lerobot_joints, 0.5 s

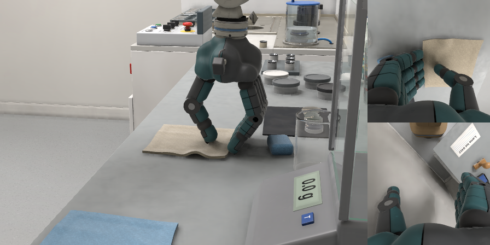R joints 56 -12 63 0 -115 -66, 598 11 1140, 0 0 -100, 0 100 0, 156, tips 0 -96 181, 43 93 184, 14 93 184, -14 93 184, -43 93 184. L joints -46 74 73 98 -48 3, 46 741 928, -2 -4 -100, -73 -68 4, 26, tips 0 28 180, 43 -24 183, 14 -24 183, -14 -24 183, -43 -24 183. Torso joints 734. Camera 789 168 1251, -80 52 -31, 55 84 -1
{"right_j1.pos": 56.2, "right_j2.pos": -11.9, "right_j3.pos": 63.0, "right_j4.pos": 0.1, "right_j5.pos": -115.4, "right_j6.pos": -66.1, "right_grip.pos": 100, "right_thumb_x.pos": 0.0, "right_thumb_y.pos": -95.8, "right_thumb_z.pos": 180.6, "right_index_x.pos": 42.7, "right_index_y.pos": 92.9, "right_index_z.pos": 183.7, "right_middle_x.pos": 14.2, "right_middle_y.pos": 92.9, "right_middle_z.pos": 183.7, "right_ring_x.pos": -14.2, "right_ring_y.pos": 92.9, "right_ring_z.pos": 183.7, "right_little_x.pos": -42.7, "right_little_y.pos": 92.9, "right_little_z.pos": 183.7, "left_j1.pos": -46.1, "left_j2.pos": 73.9, "left_j3.pos": 73.5, "left_j4.pos": 97.5, "left_j5.pos": -48.2, "left_j6.pos": 2.7, "left_grip.pos": 16, "left_thumb_x.pos": 0.0, "left_thumb_y.pos": 27.7, "left_thumb_z.pos": 180.2, "left_index_x.pos": 42.7, "left_index_y.pos": -23.7, "left_index_z.pos": 183.3, "left_middle_x.pos": 14.2, "left_middle_y.pos": -23.7, "left_middle_z.pos": 183.3, "left_ring_x.pos": -14.2, "left_ring_y.pos": -23.7, "left_ring_z.pos": 183.3, "left_little_x.pos": -42.7, "left_little_y.pos": -23.7, "left_little_z.pos": 183.3, "t1.pos": 733.7}

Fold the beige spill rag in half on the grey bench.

{"right_j1.pos": 56.2, "right_j2.pos": -11.9, "right_j3.pos": 62.9, "right_j4.pos": 0.1, "right_j5.pos": -115.4, "right_j6.pos": -66.1, "right_grip.pos": 100, "right_thumb_x.pos": 0.0, "right_thumb_y.pos": -95.8, "right_thumb_z.pos": 180.6, "right_index_x.pos": 42.7, "right_index_y.pos": 92.8, "right_index_z.pos": 183.7, "right_middle_x.pos": 14.2, "right_middle_y.pos": 92.8, "right_middle_z.pos": 183.7, "right_ring_x.pos": -14.2, "right_ring_y.pos": 92.8, "right_ring_z.pos": 183.7, "right_little_x.pos": -42.7, "right_little_y.pos": 92.8, "right_little_z.pos": 183.7, "left_j1.pos": -45.6, "left_j2.pos": 73.4, "left_j3.pos": 72.8, "left_j4.pos": 97.7, "left_j5.pos": -48.6, "left_j6.pos": 2.1, "left_grip.pos": 6, "left_thumb_x.pos": 0.0, "left_thumb_y.pos": 19.7, "left_thumb_z.pos": 180.2, "left_index_x.pos": 42.7, "left_index_y.pos": -14.6, "left_index_z.pos": 183.3, "left_middle_x.pos": 14.2, "left_middle_y.pos": -14.6, "left_middle_z.pos": 183.3, "left_ring_x.pos": -14.2, "left_ring_y.pos": -14.6, "left_ring_z.pos": 183.3, "left_little_x.pos": -42.7, "left_little_y.pos": -14.6, "left_little_z.pos": 183.3, "t1.pos": 733.5}
